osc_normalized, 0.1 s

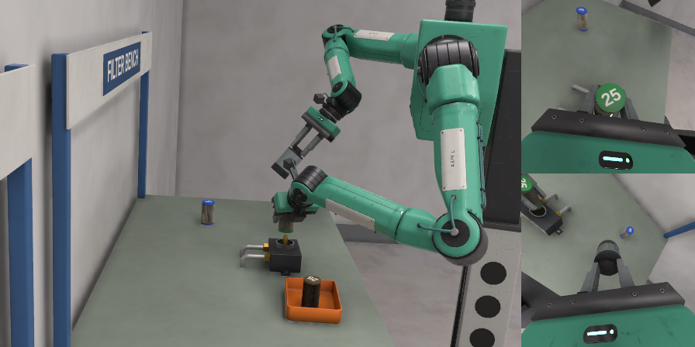R 449 -77 1082, 56 26 -79, 80 -41 43, 33. L 431 181 944, 37 -66 -65, -86 -51 2, 39. Camera 151 1788 1468, 21 -95 -24, -97 -23 7

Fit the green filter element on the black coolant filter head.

[0.003, 0.000, -0.001, 0.000, 0.000, 0.000, 1.00, 0.001, 0.000, -0.006, 0.005, 0.002, 0.000, 0.48]
